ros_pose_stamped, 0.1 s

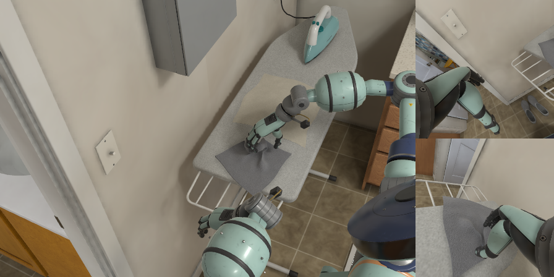R 493 -376 922, 1 -1 -100, 82 57 0, 55, tips 15 15 124, 21 84 123, 3 86 124, -13 78 122. L 427 51 1062, 0 0 -100, -100 0 0, 96, tips 15 12 123, 21 -106 124, 4 -106 125, -13 -107 122. Camera 117 577 2097, 36 -57 -74, -89 -45 -8
right_pose: {position: {x: 0.4927, y: -0.3761, z: 0.9217}, orientation: {x: 0.465, y: 0.885, z: -0.003, w: 0.008}}
right_gripper: {position: 0.0550}
right_thumb: {thumb_x: 0.0149, thumb_y: 0.0148, thumb_z: 0.1244}
right_index: {index_x: 0.0205, index_y: 0.0840, index_z: 0.1234}
right_middle: {middle_x: 0.0032, middle_y: 0.0856, middle_z: 0.1239}
right_ring: {ring_x: -0.0128, ring_y: 0.0782, ring_z: 0.1217}
left_pose: {position: {x: 0.4265, y: 0.0513, z: 1.0616}, orientation: {x: -0.707, y: 0.707, z: 0.001, w: 0.000}}
left_gripper: {position: 0.0960}
left_thumb: {thumb_x: 0.0150, thumb_y: 0.0120, thumb_z: 0.1231}
left_index: {index_x: 0.0211, index_y: -0.1056, index_z: 0.1242}
left_middle: {middle_x: 0.0040, middle_y: -0.1062, middle_z: 0.1253}
left_ring: {ring_x: -0.0126, ring_y: -0.1069, ring_z: 0.1215}

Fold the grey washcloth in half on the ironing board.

right_pose: {position: {x: 0.4679, y: -0.3775, z: 0.9286}, orientation: {x: 0.465, y: 0.885, z: -0.004, w: 0.007}}
right_gripper: {position: 0.0540}
right_thumb: {thumb_x: 0.0147, thumb_y: 0.0152, thumb_z: 0.1245}
right_index: {index_x: 0.0195, index_y: 0.0860, index_z: 0.1234}
right_middle: {middle_x: 0.0042, middle_y: 0.0816, middle_z: 0.1239}
right_ring: {ring_x: -0.0127, ring_y: 0.0785, ring_z: 0.1217}
left_pose: {position: {x: 0.4261, y: 0.0512, z: 1.0618}, orientation: {x: -0.707, y: 0.707, z: 0.000, w: 0.000}}
